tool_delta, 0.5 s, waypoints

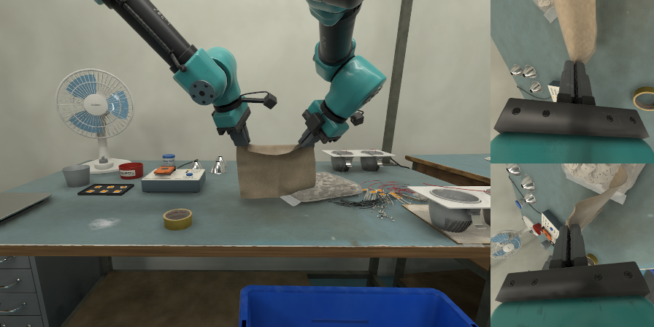R 163 97 660, -39 73 56, 45 68 -57, 2. L -9 95 663, 29 86 41, -33 49 -80, 2. Camera 277, 0 23 97, 100 -1 0

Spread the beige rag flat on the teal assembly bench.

R483533502498498498498 L509534512500499500499
